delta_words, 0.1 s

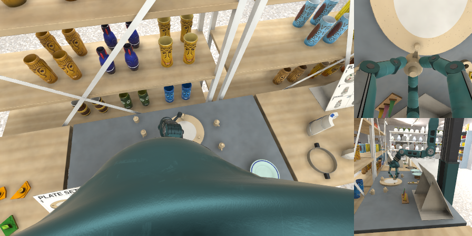R -46 836 309, -2 100 0, 35 0 -94, 25, tips 0 -21 151, 18 10 151, -19 11 151. Base. Camera 934, 0 89 45, 100 0 0

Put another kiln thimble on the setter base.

R right 14 down 1 away 3 cw 2 tipright 1 close 15t500514494i485491492m517490491
